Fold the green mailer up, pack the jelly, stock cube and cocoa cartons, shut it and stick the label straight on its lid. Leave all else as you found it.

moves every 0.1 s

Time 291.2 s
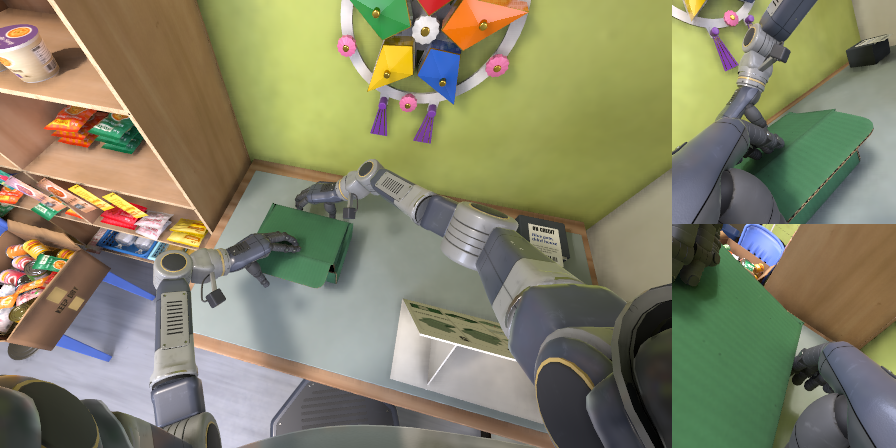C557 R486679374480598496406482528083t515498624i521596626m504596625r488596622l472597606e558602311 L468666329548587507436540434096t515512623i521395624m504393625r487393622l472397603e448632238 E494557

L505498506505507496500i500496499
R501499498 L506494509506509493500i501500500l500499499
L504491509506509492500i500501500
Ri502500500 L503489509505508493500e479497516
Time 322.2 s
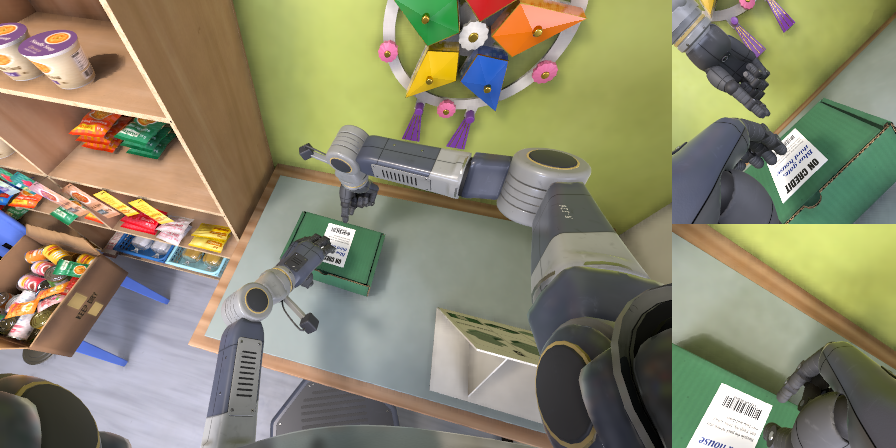C557 R512653356489593464540537584013t515527624i516567625m507543572r490540563l478540558e577581318 L492661327520593531449537423077t515500624i521407625m504409625r487406622l472405607e469624215 E494557

R537482470509487500500t500490500i500509500m499500502r500500502l501500502e552489479 L505489509496498502500t500492501i500505501m500504500e497507516
R540482468510487500500t500496500i500504500m500500502r500500502e553486474 L507492514496498502500t500495500m500503500r500502500l500509502e492509521
R540484467509487500500t500490500i499510500e551486468 L509493518495497503500t500495500i500506500m500505500r500505500l501508501e479513529
R537485468509487500500t500498500i499502500m500500501e547486464 L508495519494497503500t500493500i500507500m500508500r500508500l500509500e455517539
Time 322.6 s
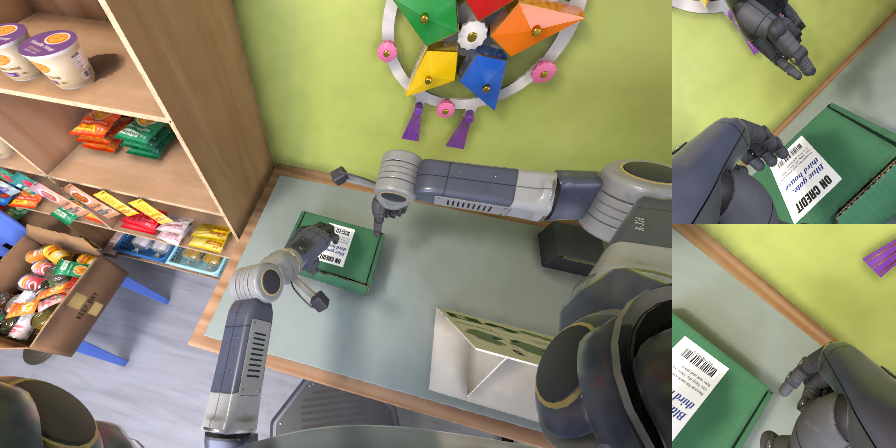C557 R529645344495597477522524595025t515519625i515575625m506543574r490540566l479539559e600576307 L495657333515596525450529418066t515493624i521413626m504413625r487410622l472414609e463628224 E494557

R530489473507489499500t500491500i500509500 L503502513494497503500t500488500i500510500m500512500r500512500l500511500e437514542
R522492478505492499500t500485500i500514500 L504500511495498502500t500489500i500512500m500512500r500512500l500505500e438505545
R519493482505493499500 L508493514497498501500t500499500i500501500m500501500r500507500l500502500
R521494482505493500500t500499500i500500499 L507495515497497501500t500493499i500504499m500502500r500507500l500503500
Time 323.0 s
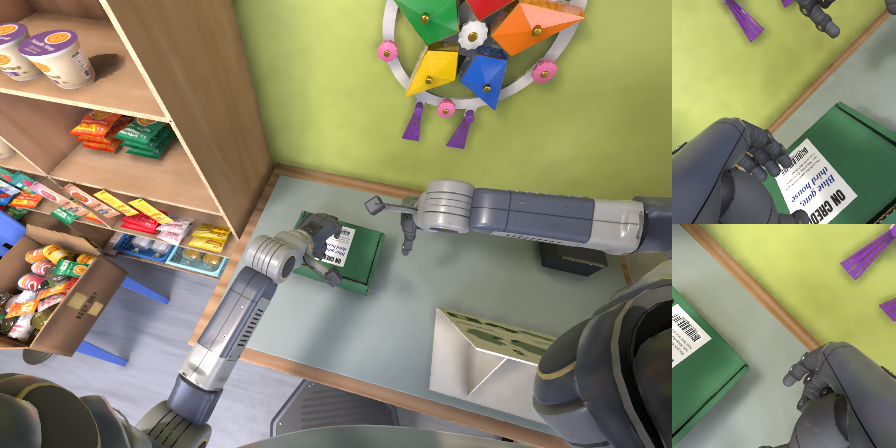C557 R541641335498599487509513599046t515505625i515589626m506543574r490540566l479540560e614571293 L497657339510598518452520415043t515483624i521424626m504425625r487424622l472422609e439631244 E494557

R529494477506491500500t500497500i500503500 L509499517496497502500t500496500i500507500m500507500r500506500l500507500
R535492471508488500500t500493500i500508500 L510500520494497503500t500489500i500512500m500512500r500513500l500512500
R530494474508489500500e523477441 L510500520494497503500t500490500i500512500m500512500r500512500l500512500
R521496481506493500500i500504500 L508501518495497503500t500489500i500506500m500505500r500506500l500505500
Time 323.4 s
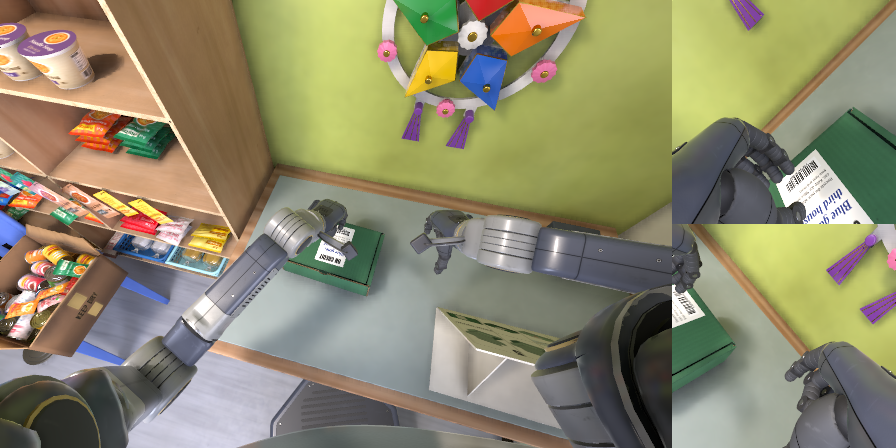C557 R554638325499600498493502600056t515499625i515595625m506543574r490540566l479540560e625563269 L501657348505599510455511411023t515473624i521435626m504435625r487437622l472434609e432626265 E494557

R510498490503496500500 L506504516496497502500t500497500i500506500m500505500r500503500l500503500
L504507514496497502500t500497500i500504500m500504500r500502500l500502500
R499500499 L502513508t500499500i500502500m500501500
L501518502t500492498i500504499m500502499l500502500
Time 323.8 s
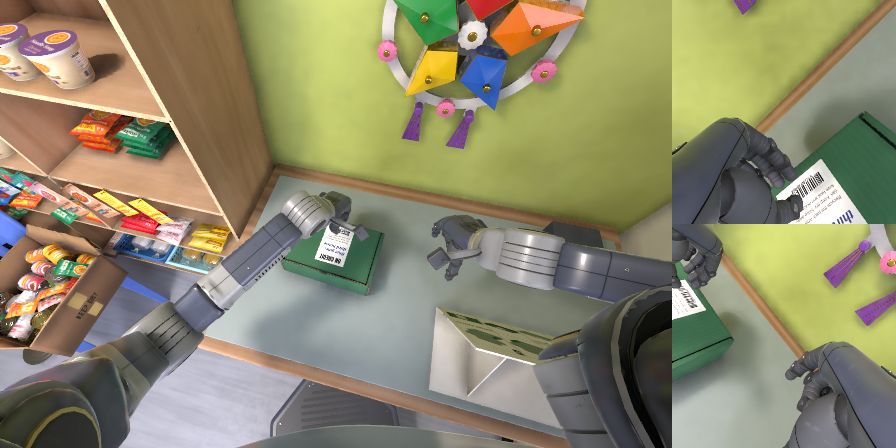C557 R557638322499600500490500599057t515497625i515596626m506543574r490540566l479540560e627560262 L504661354501600504458504409013t515468624i521440626m504440625r487440622l472438609e434622275 E494557

L500518499t500499500i500501500m500501500
L500515498t500494498i500504498m500503499
L499513498500500500500t500501501i500499500m500501500
L499511499t500499500i500501500
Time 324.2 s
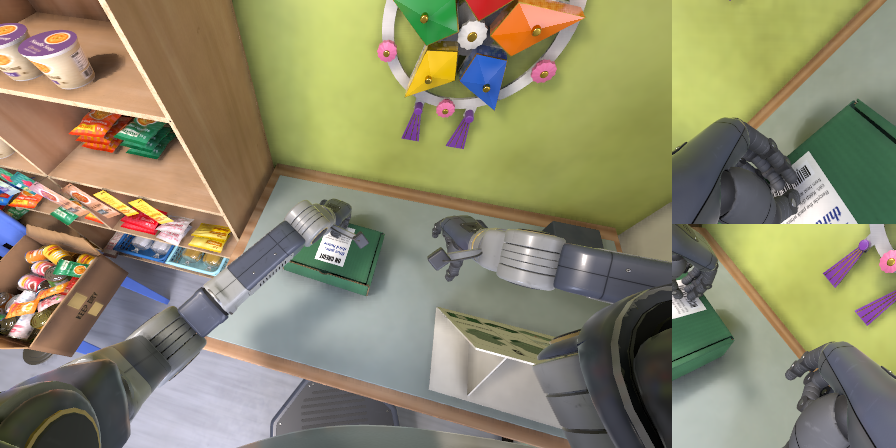C557 R557638322499600500490500599057t515497625i515596626m506543574r490540566l479540560e627560262 L504667354502600504458505409005t515462623i521443624m504442625r487440622l472439609e434623274 E494557

L498510497t500502501i500499501m500499501l501499500
L497510495t500506501i500496500m500497500r500497500l500497500
R499500501 L496510493t500512502i500490501m500491501r500492500l500492500
L495510490t500509502i500494501m500495501r500496500l500496500e497503493
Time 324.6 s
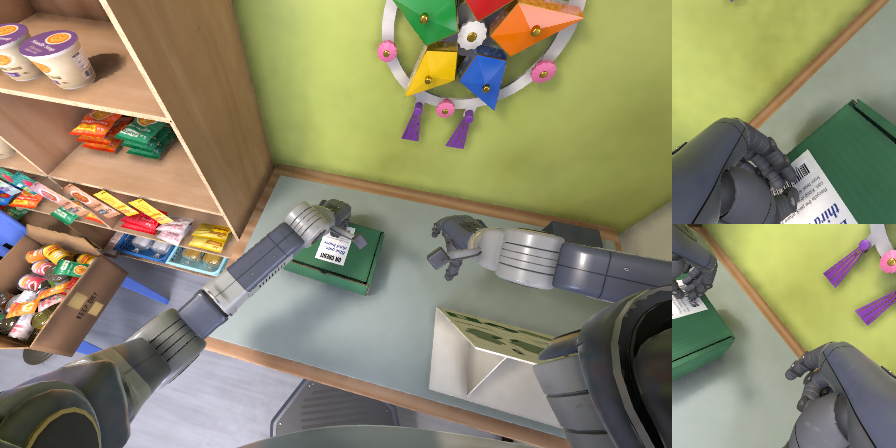C557 R557638323499600500490500599057t515497625i515596626m506543574r490540566l479540560e626560263 L504667354503600505458506409006t515461622i521441624m504439624r487437622l472435609e434624273 E494557

L494510489t500520502i500486501m500489501r500491500l500490500
L494510489t500517503i501491501m500494501r500498500l500498500
L494511488t500526502i501484500m500487500r500491500l500491500
L494511489t499522502i500490500m500493500r500497500l500497500
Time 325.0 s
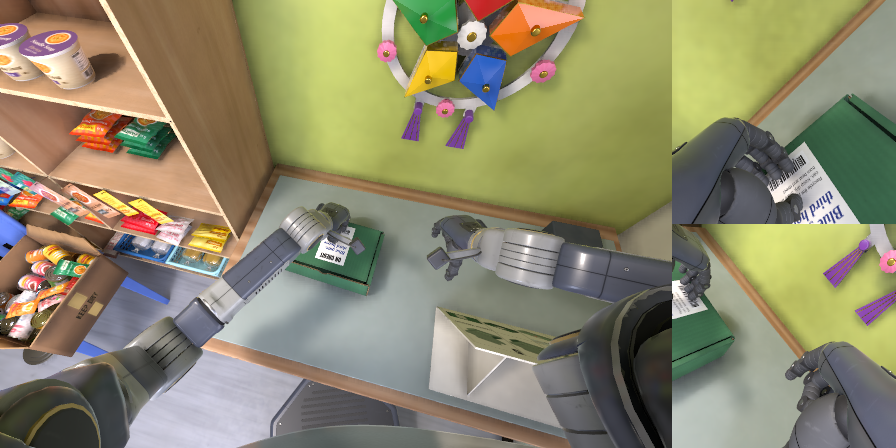C557 R557638323499600500490500599057t515497625i515596626m506543574r490540566l479540560e626561263 L502667351503600506458506409026t516468623i521428625m504428625r487430622l472428609e433625270 E494557

L494511488t499533500i500484499m500486499r500490500l501490500
L494510488i500491500m500491500r500496500l500496500
L494510488t499538498i500493500m500485499r500489500l500489500
L495511489t499533497i500499500m500495500r500491500l500491500
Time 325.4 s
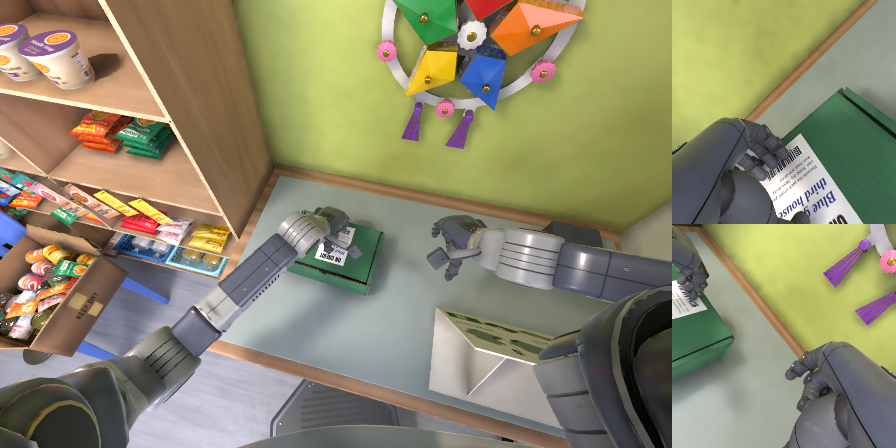C557 R557638323499600500490500599057t515497625i515596626m506543574r490540566l479540560e626560263 L501667348502600505458505409060t516489623i521414625m504413625r487421622l472418610e433626267 E494557

L495511490t500537494i500492501m500491501r500485500l500487497
L495509492t501524495i500492501m500494501r500487499l500490496
L496503494t500494503i500492500m500496501
L498495497t499484505i500494499m500499501
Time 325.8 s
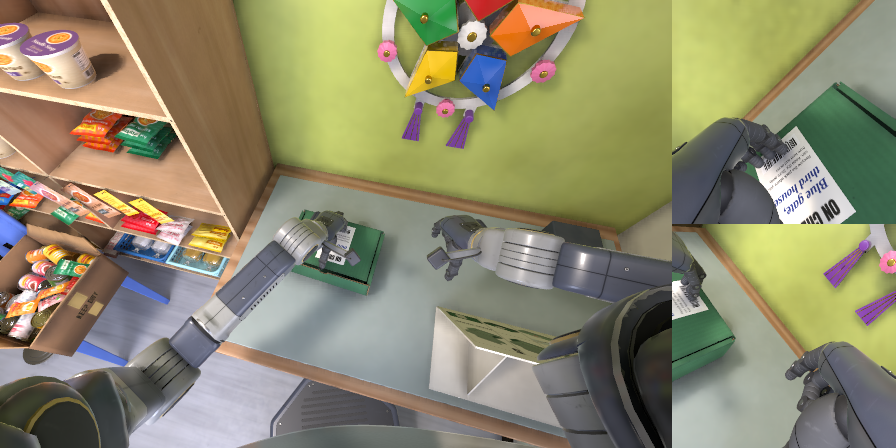C557 R557638323499600500490500599057t515497625i515596626m506543574r490540566l479540560e627560263 L500668346502600506458506409096t516521619i521405626m504401625r487404621l473407608e433627263 E494557

L499481499t499483505i500498500
L499468499t500491502i500501500m500501500
L497469497t500495501m500502500
L494475496500501500500t500498500m500501500e494496508
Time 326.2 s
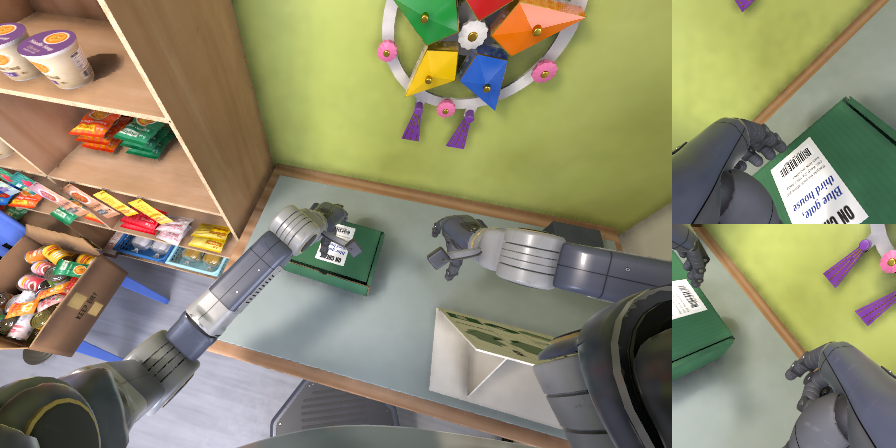C557 R557638322499600500490500599057t515497625i515596626m506543574r490540566l479540560e627560262 L499658345502600504458504409085t515503624i521403625m504403625r487403621l473406607e433626265 E494557

L484478495499502500500
L472477494499503500500t500502500i500498500m500498500r500498500l499495498
L462476492499504500500
L456474490499505501500t500502500i500498500m500498500r500498500l500495498
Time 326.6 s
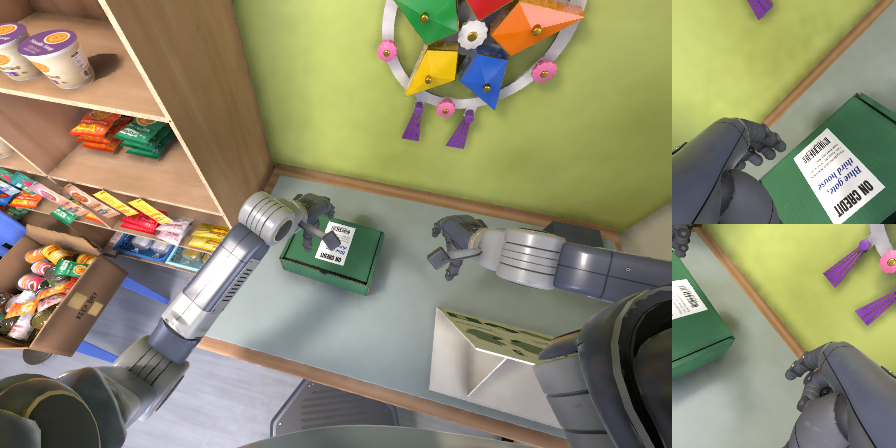C557 R557638322499600500490500599057t515497625i515596626m506543574r490540566l479540560e627560262 L489647342502600503454504411087t515504624i521402625m504402625r487402621l472403606e428626262 E494557

L453474489499505501500t500502500i500498500m500498500r500498500
L452476488498505501500t500503500i500498500m500497500r500497500l500497499e485497490
L452479488498505501500e484496492
L453482489498505501500e485496493
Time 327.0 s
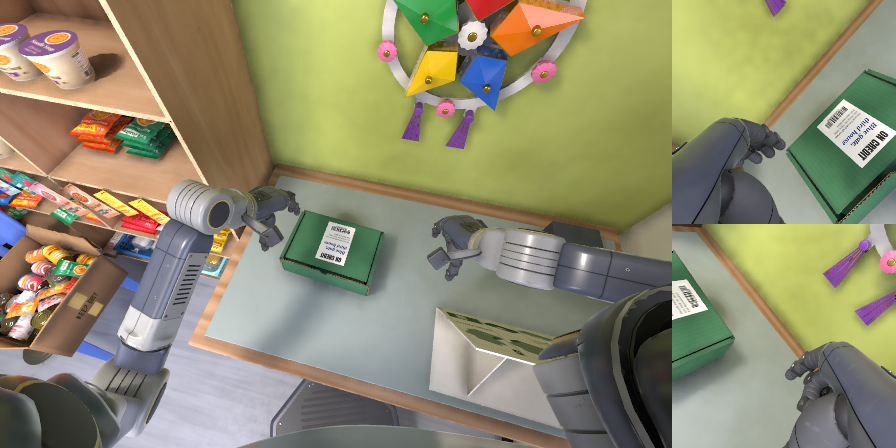C557 R557638322499600500490500599057t515497625i515596626m506543574r490540566l479540560e627560262 L468637338501600502448502415093t515508624i521399625m504399625r487399621l472400604e423626257 E494557

L462487491498504501500e488497495
L473492494499503500500e491497497
L486496496
L495499498
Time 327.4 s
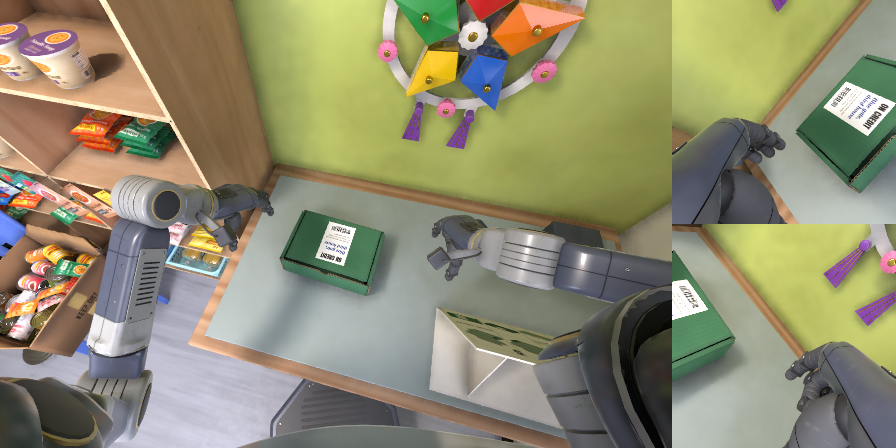C557 R557638322499600500490500599057t515497625i515596626m506543574r490540566l479540560e627560262 L456633335501600500444501417094t515508624i521399625m504399625r487399621l472399604e420625254 E494557

hold
hold
hold
hold
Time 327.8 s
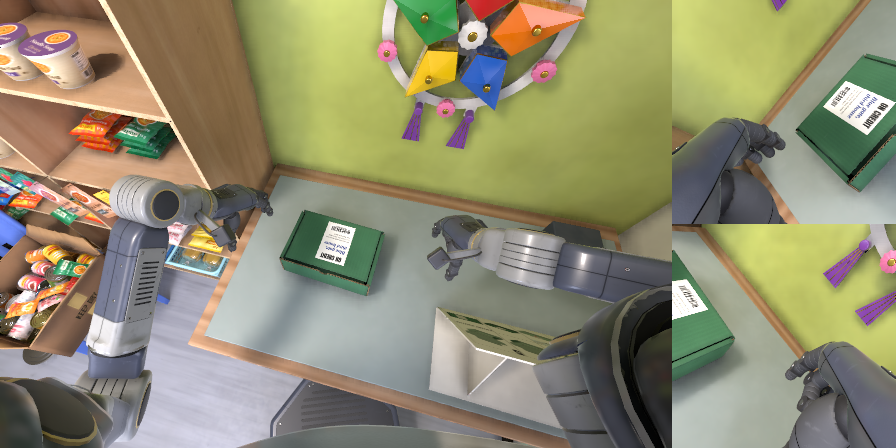C557 R557638322499600500490500599057t515497625i515596626m506543574r490540566l479540560e627560262 L456633335500600500444500417094t515508624i521399625m504399625r487399621l472399604e420625254 E494557

hold
hold
hold
hold
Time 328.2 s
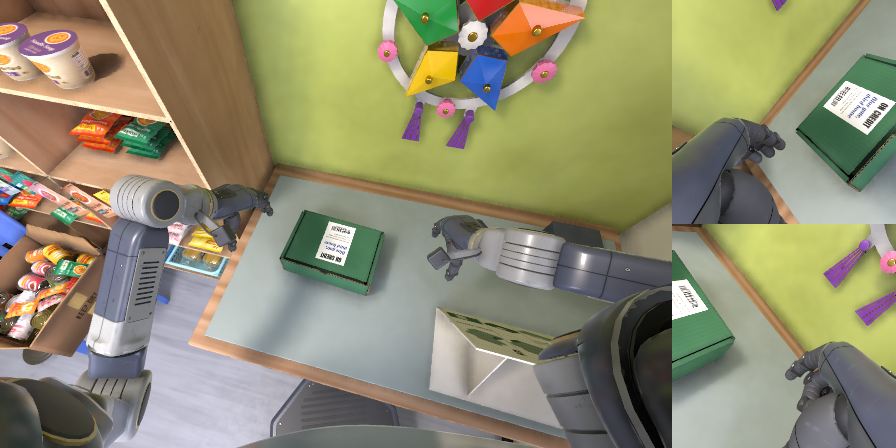C557 R557638322499600500490500599057t515497625i515596626m506543574r490540566l479540560e627560262 L456633335500600500444500417094t515508624i521399625m504399625r487399621l472399604e420625254 E494557

done
